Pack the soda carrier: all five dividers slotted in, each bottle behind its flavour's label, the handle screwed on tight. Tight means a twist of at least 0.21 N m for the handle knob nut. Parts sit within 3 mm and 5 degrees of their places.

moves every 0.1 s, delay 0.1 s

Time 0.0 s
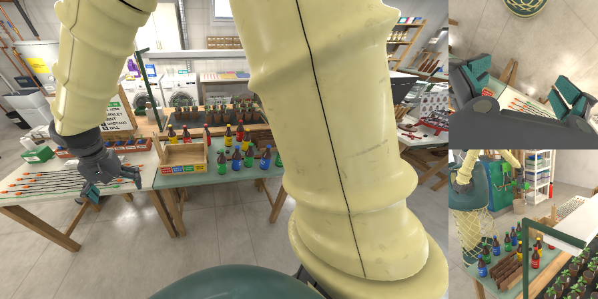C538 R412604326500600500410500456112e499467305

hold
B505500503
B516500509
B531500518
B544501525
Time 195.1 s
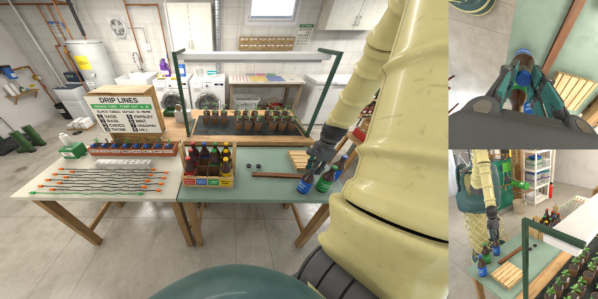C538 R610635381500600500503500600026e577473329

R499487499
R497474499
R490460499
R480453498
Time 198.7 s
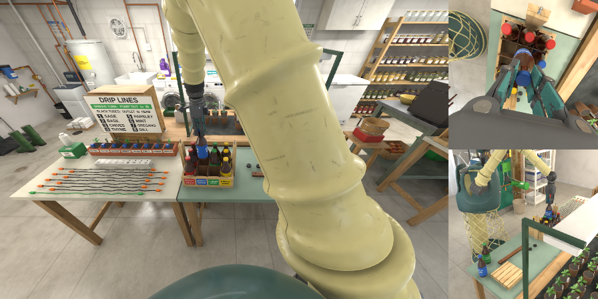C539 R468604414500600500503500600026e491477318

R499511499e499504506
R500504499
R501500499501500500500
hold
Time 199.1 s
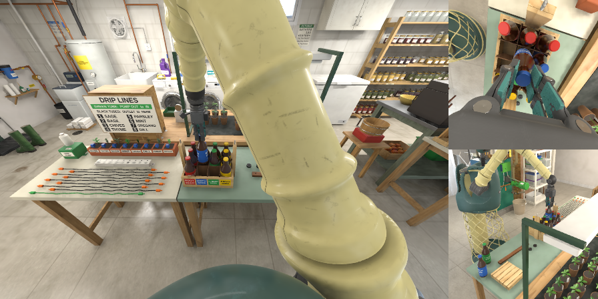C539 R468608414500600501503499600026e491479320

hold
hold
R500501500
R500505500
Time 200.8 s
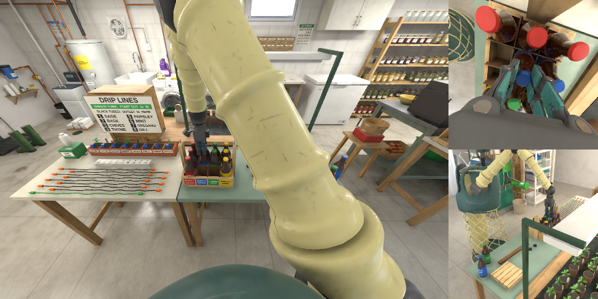C538 R468631414500600501503499600026e487489330

R500501499
R500502499
R500503500500500500515
hold
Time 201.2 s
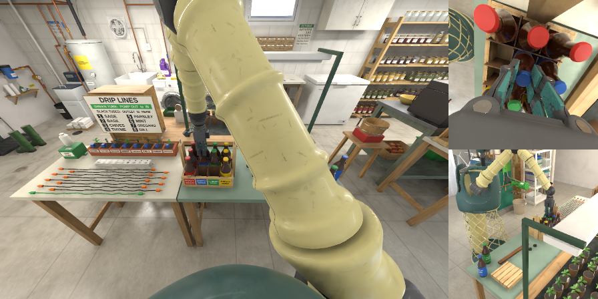C538 R468632414500600501503499600029e486489331

R500501499
hold
hold
hold
R501487500
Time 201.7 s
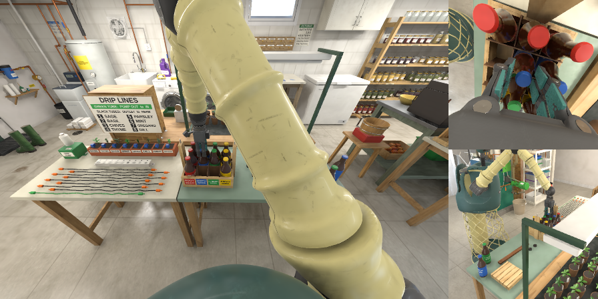C538 R468633414500600501503499600041e486489331

R503474499
R513463498
R524460498e524476486
R536464498e530476489
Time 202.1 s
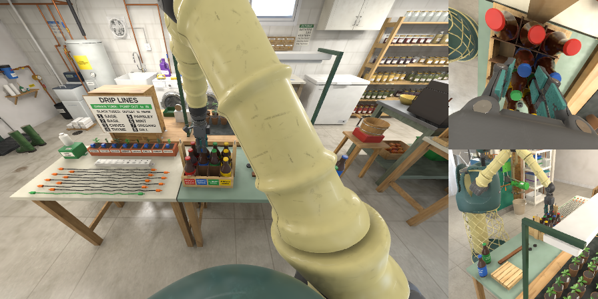C538 R472621414500600501503499600041e493481325

R545474498499500500500e530480492
R548482498e530483495
R550487498e530486497
R552492498e530488499
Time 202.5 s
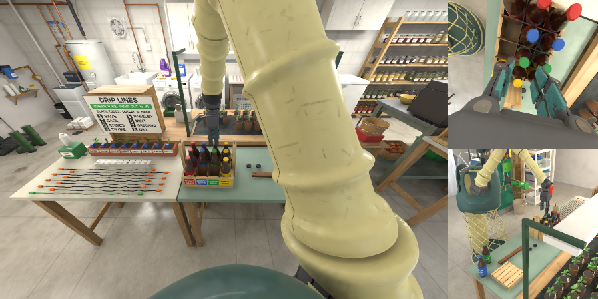C538 R494609413500600501503499600041e506473322

R554495498
R554497498
R554499498
R554500497
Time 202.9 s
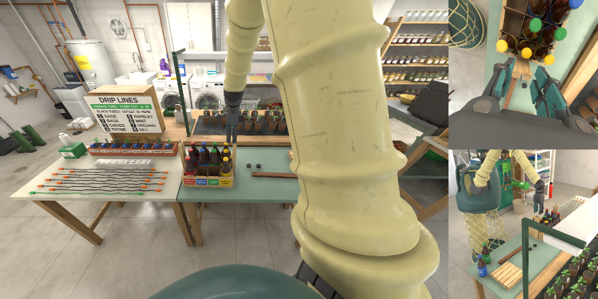C538 R514608412499600500503500600041e520469323

R553500496500500500509
R553501494
R554500493500500499500
R553500491e531495498
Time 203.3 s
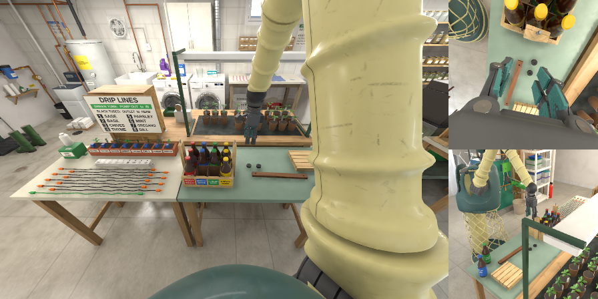C538 R538608410499600500503500600050e534467324

R552499490e533495497
R553498489e532496495
R552499488e530497494
R551498487
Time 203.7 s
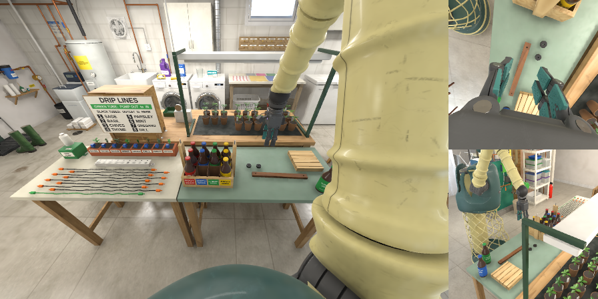C538 R564608405499600500503500600050e550465322

R551498487
R551498487
R551499486
R551498486
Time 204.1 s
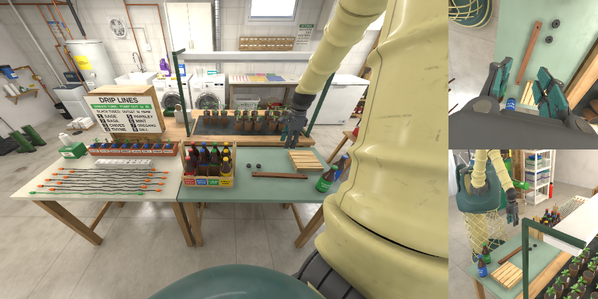C538 R586608400499600500503500600050e563464318

R551498485
R550498485e514501497
R551499484e499502505
R551500484e493504511
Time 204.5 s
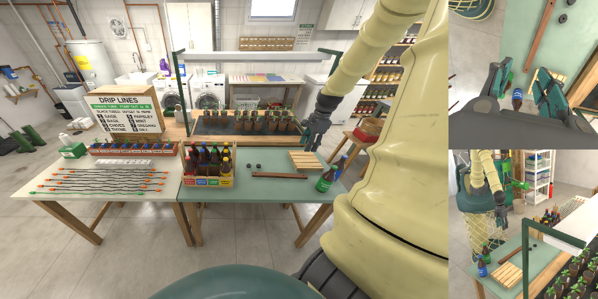C538 R606607394499600500503500600050e570465317

R550503485e496507514
R550509485e508509514
R547516486e514512517
R539527488e519516519
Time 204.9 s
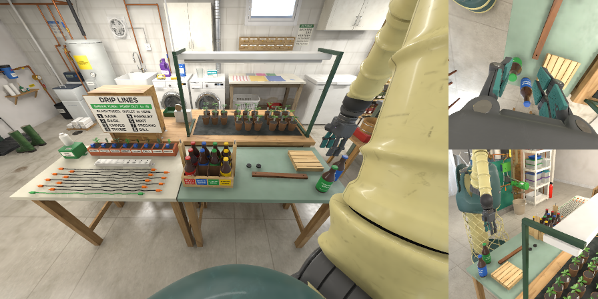C538 R630612387499600500503500600050e574469323

R527536491e524519518
R513533495e520516515
R504523498e511510511
R499512499e504505506
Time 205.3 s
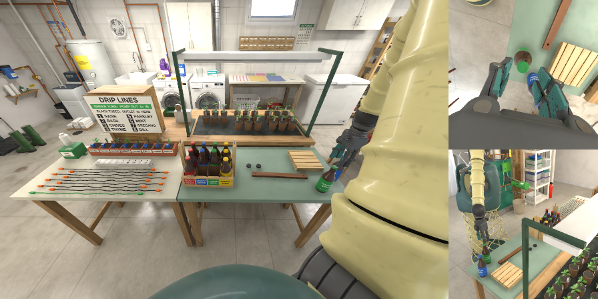C539 R638624384499600500503500600050e582475329

R498505499e501503503
Re500501501
hold
hold
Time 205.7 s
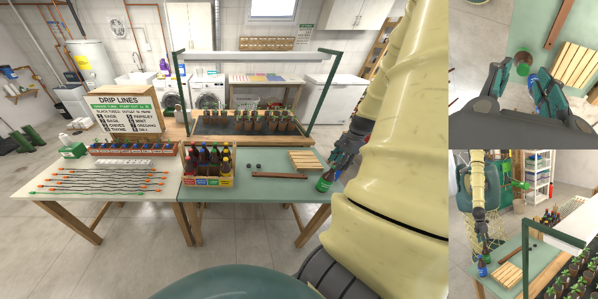C538 R638626384500600500503500600050e583476330

hold
hold
hold
R498499499
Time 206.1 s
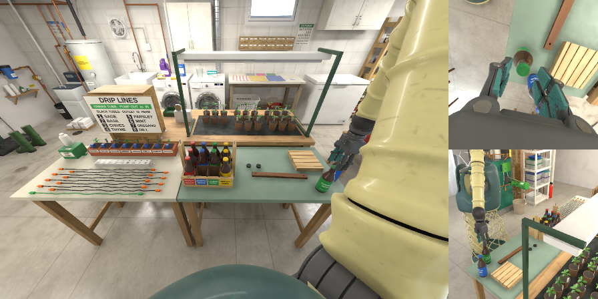C538 R638626384500600500503500600050e583476330

hold
hold
hold
R499508499
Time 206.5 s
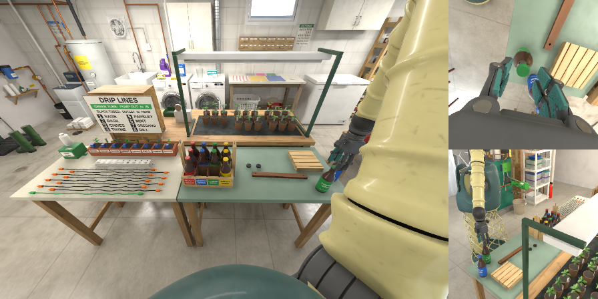C538 R638627384500600500503500600050e583476330

R499516499
R500519500
R500516500
R499509499
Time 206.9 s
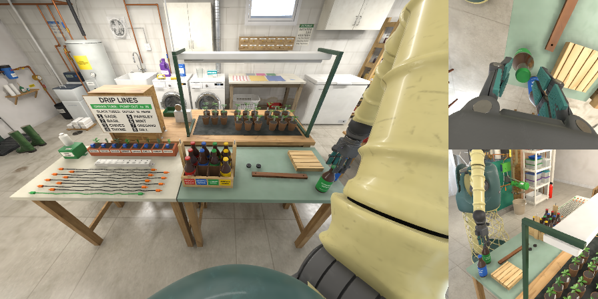C539 R637634384500600500503500600050e586480333

hold
hold
R500499500500501500460
R500500500500501500460
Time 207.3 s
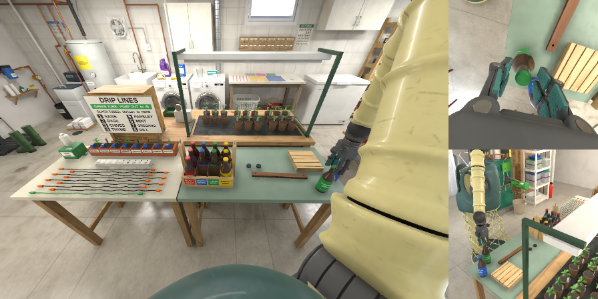C538 R638634384500600500504500600045e586480334

R500500500500500500460
R499499499500500500464
hold
hold
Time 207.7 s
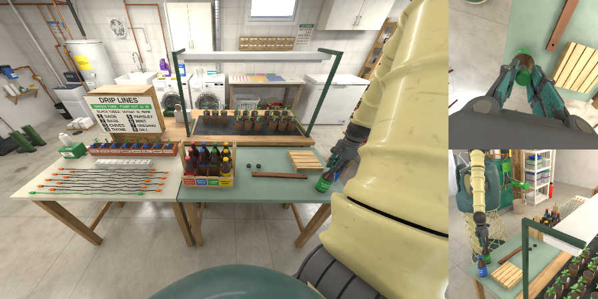C538 R637635384500600500504500600026e586480333

hold
hold
R499487500
R496473500
R489459500
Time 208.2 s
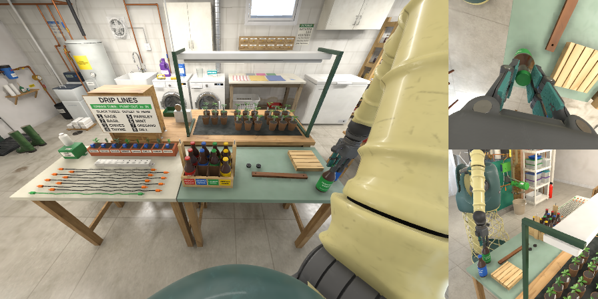C539 R637630384499600500504500600026e583478331

R478451499
R466453499e464476478
R456460499e463479480
R450468499e462484484
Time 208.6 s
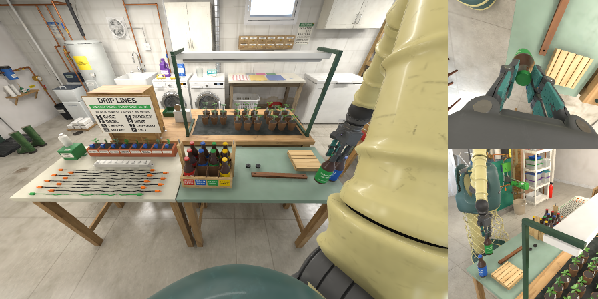C539 R623612384500600500504500600026e565467321

R448473500e462487486
R449478502
R451483503
R451485504
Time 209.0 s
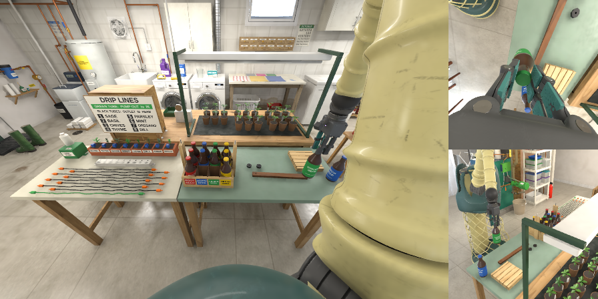C539 R600602385500600500504500600026e549462315

R447483503
R444481502
R445483502
R447485504
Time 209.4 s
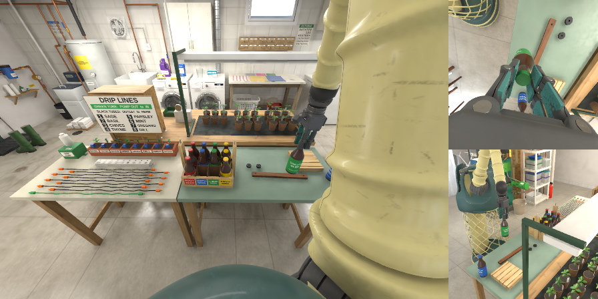C538 R580596386500600500504500600026e532459309

R447486506
R445486506
R445486504
R445486505
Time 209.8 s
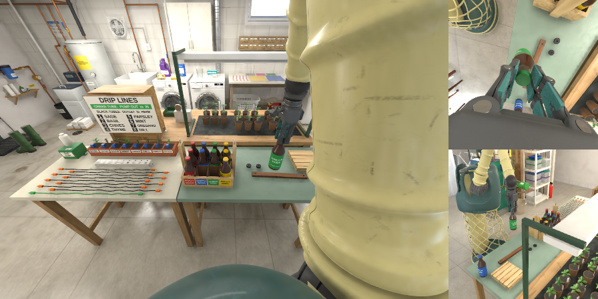C538 R557591388500600500504500600026e515460302

R446487506
R446487508
R447488507
R447488507e478505487
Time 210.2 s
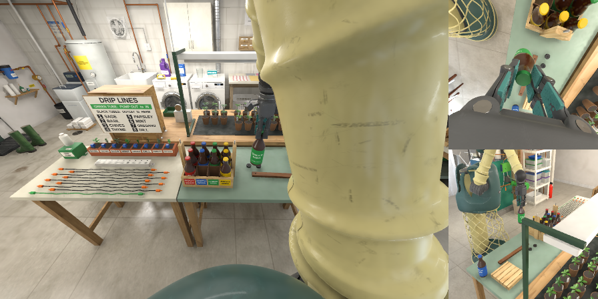C538 R531586391500600500504500600026e501462295

R447489507e492500488
R447489507e503496490
R447488507501499501500e503497492
R447487506e503497495
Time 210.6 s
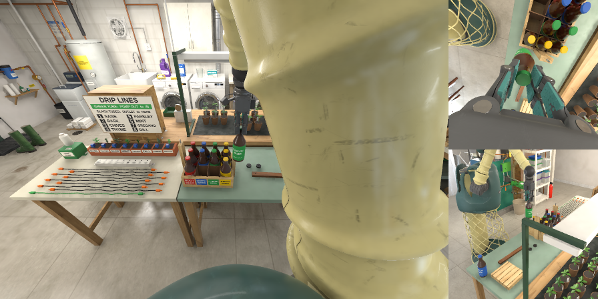C538 R510582393500600500503500600026e498462291

R450489505e501499498
R454494506e499501503
R459502507e502502509
R467520506e500506517
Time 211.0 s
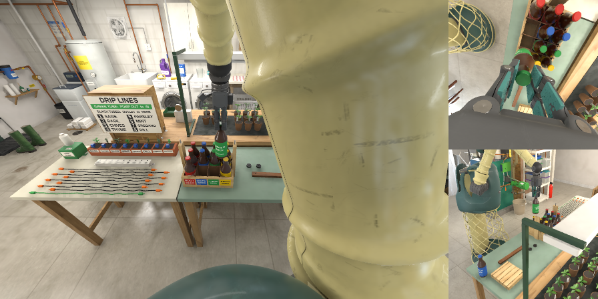C538 R491580396500600500503500600026e497463291

R477538503e493511523
R487547502
R494547501
R498538500
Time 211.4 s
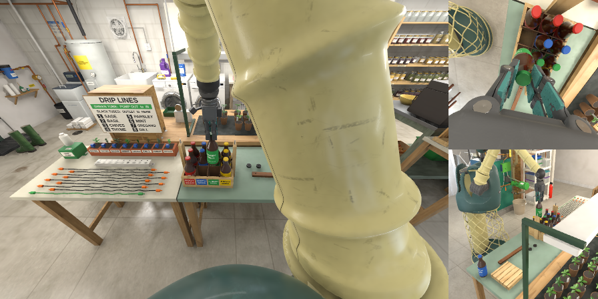C539 R484602397500600501503499600026e493468301

R501524500
R501512499
R501505499
R500500499
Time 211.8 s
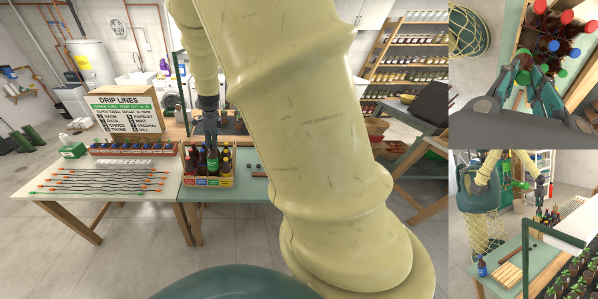C538 R484607397500600501503500600026e492470306

hold
hold
R500498500
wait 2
R501499500
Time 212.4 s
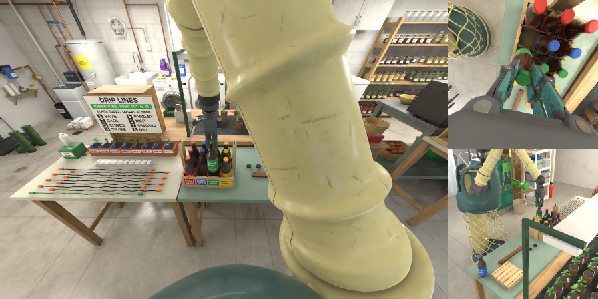C538 R484607397500600500503500600026e492471306

hold
hold
hold
R501501499
R501505498
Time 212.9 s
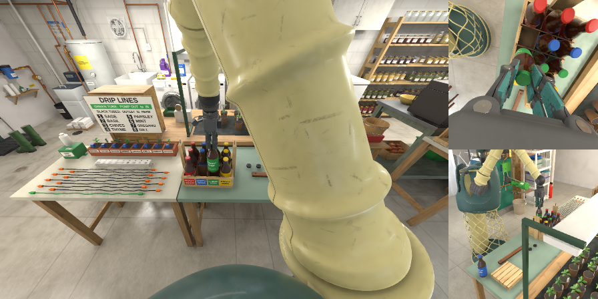C538 R484608397500600501503500600026e493471307

R501508498
R500511499500500499500
R500517500
R499524499
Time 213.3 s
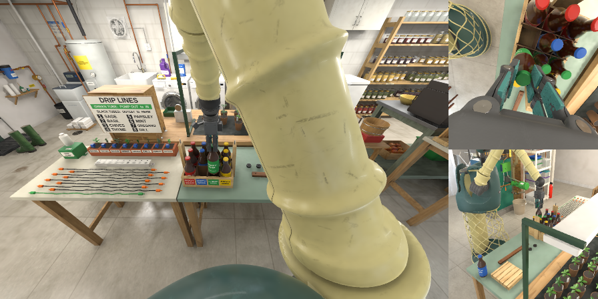C538 R485614397501600501503499600026e491473310

R499531500
R500534500
R500529499
R500520499
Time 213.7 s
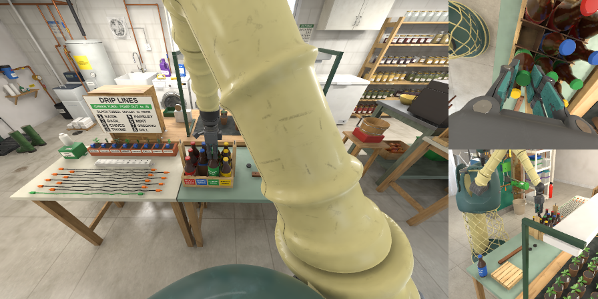C539 R484628397501600501503499600026e489479318

R501508499
R501500499
hold
hold
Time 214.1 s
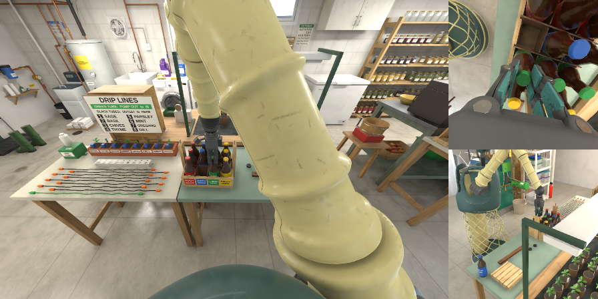C538 R484631397500600500503499600026e489480321

R499500500
R499501500
R500502499
R500502499500500500514
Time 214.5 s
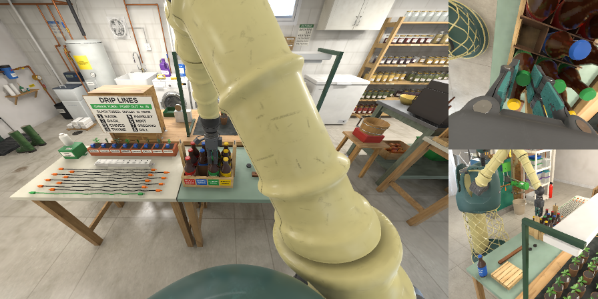C538 R484632397501600500503500600026e489481321

R500501499
hold
hold
R500500500
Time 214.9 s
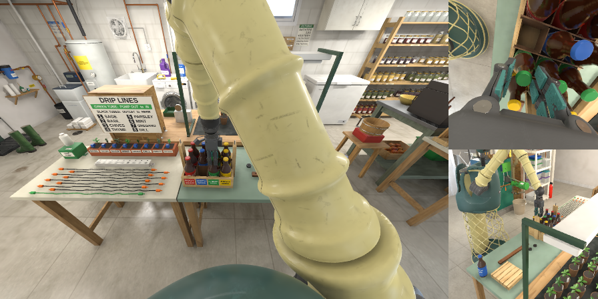C538 R484632397500600500503500600040e489481321

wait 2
R500487500
R503474500
R512462499
R523458500
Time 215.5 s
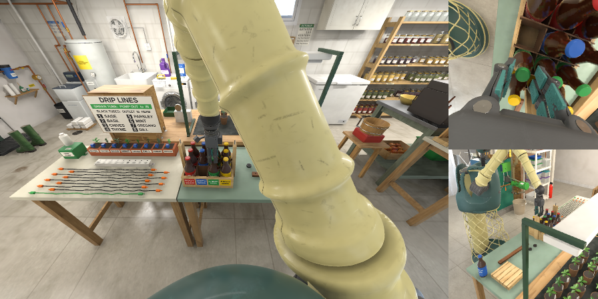C538 R486625397501600501503499600040e491476316

R536466501
R547478502e534483497
R552490501e536487504
R554497501e533492507
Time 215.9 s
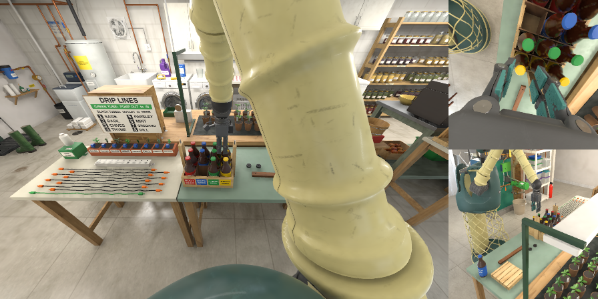C538 R502612398500600501503499600040e505468313

R555501501e531495510
R554504501
R555505501
R556506502
